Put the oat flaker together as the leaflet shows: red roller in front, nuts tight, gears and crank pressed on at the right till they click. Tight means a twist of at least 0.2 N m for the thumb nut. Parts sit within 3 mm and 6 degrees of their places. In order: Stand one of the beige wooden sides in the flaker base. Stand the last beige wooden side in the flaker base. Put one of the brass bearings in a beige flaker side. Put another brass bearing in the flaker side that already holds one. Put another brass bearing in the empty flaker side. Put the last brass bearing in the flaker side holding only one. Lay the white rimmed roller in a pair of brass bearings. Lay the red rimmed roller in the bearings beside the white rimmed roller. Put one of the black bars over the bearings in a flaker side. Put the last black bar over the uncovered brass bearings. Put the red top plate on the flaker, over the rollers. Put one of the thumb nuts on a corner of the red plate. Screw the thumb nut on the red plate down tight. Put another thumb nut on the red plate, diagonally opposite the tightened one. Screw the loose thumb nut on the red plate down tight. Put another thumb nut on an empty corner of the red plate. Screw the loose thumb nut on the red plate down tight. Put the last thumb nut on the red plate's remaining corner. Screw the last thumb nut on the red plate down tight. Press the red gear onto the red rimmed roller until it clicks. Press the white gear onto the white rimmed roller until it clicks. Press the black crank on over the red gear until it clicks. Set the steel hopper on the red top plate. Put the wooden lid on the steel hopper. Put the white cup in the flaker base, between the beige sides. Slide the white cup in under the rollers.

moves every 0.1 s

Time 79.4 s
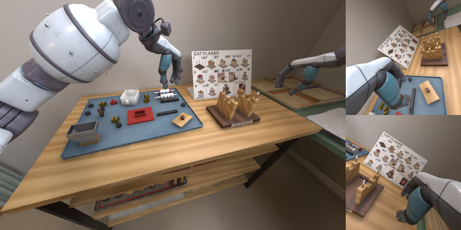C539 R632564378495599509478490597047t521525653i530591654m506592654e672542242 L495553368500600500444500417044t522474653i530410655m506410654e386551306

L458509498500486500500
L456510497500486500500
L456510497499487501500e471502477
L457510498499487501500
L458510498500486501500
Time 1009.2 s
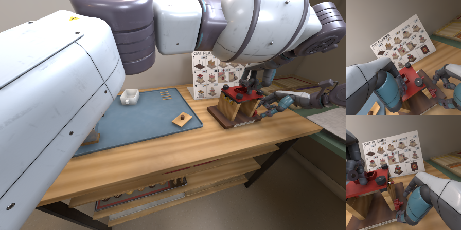C539 R610590369434575507513503599031t521522653i521594654m508555593e674538229 L584564369501600501523500403000t530445600i526442653m508446593e477508316

R499500502501495496500
R498501503501494494500
R498500502501492493500
R497500502501492494500
R497500502502492494500
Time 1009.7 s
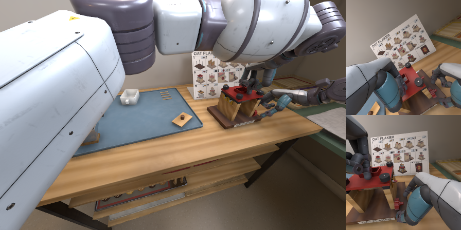C539 R609590369441581501502500600031t521522653i521594654m508555593e674540233 L584564368501600501523500403000t530445600i526442653m508446593e477508316

R496501502502492493500
R496501502501492493500
R496501502501492493500
R497501502502492494500
R497501501502492494500
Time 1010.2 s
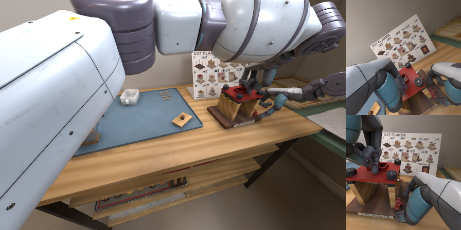C539 R607591370452588496487497599031t521522653i521594654m509554593e673543238 L584564368501600501523500403000t530446600i526441654m508446593e477508316

R496501500501492494500
R495501500501495496500
R496502500500498498500
R496502499500499499500
R496502499
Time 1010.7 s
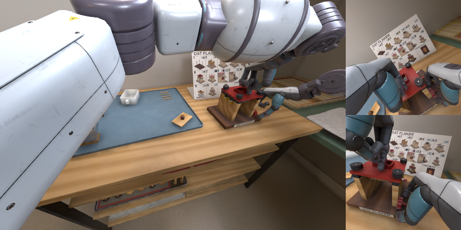C539 R605592370458591494479497598031t521522653i521594654m508554593e673545241 L584564369501600501523500403000t530445600i526441653m508446593e477508316

R497502499
R498501500
R499500500
hold
hold
hold
